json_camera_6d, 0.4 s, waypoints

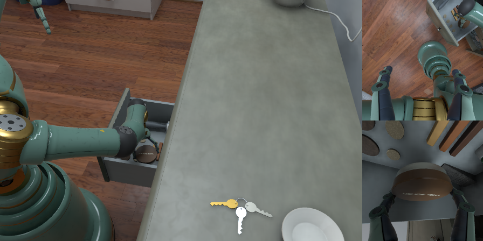R -126 121 1083, 16 95 25, 95 -21 21, 74, tips 0 -43 97, 0 42 97. L -398 -280 862, -2 66 75, 57 62 -54, 83, tips 0 50 96, 0 -49 97. Camera 978, 2 -66 -75
{"right": {"position": [-0.126, 0.121, 1.083], "rotation": [-0.254, -0.206, 0.945, 0.954, -0.214, 0.210], "gripper": 0.074, "thumb": [0.000, -0.043, 0.097], "index": [0.000, 0.042, 0.097]}, "left": {"position": [-0.398, -0.280, 0.862], "rotation": [0.823, -0.413, 0.390, 0.567, 0.624, -0.537], "gripper": 0.083, "thumb": [0.000, 0.050, 0.096], "index": [0.000, -0.049, 0.097]}}

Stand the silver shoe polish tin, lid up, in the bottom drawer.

{"right": {"position": [-0.118, 0.170, 1.114], "rotation": [-0.250, -0.207, 0.946, 0.954, -0.219, 0.205], "gripper": 0.059, "thumb": [0.000, -0.020, 0.098], "index": [0.000, 0.006, 0.095]}, "left": {"position": [-0.398, -0.280, 0.862], "rotation": [0.823, -0.414, 0.389, 0.567, 0.625, -0.536], "gripper": 0.083, "thumb": [0.000, 0.050, 0.096], "index": [0.000, -0.049, 0.097]}}
